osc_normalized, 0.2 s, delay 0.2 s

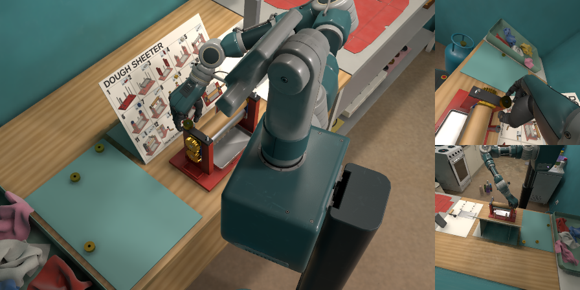R 388 -290 187, 0 0 -100, 44 90 0, 23, tips 15 20 124, 15 74 125, 6 44 74, -10 41 66, -21 39 60. Base. Camera -39 460 1220, 25 -55 -80, -91 -41 0

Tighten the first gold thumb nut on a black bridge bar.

[-0.002, 0.007, 0.010, 0.000, 0.000, 0.000, 0.51, 0.000, 0.000, 0.000, 0.000, 0.000, 0.000, 0.000, 0.000, 0.000, 0.000, 0.000, 0.000, 0.000, 0.000, 0.000, 0.000, 0.000, 0.000]
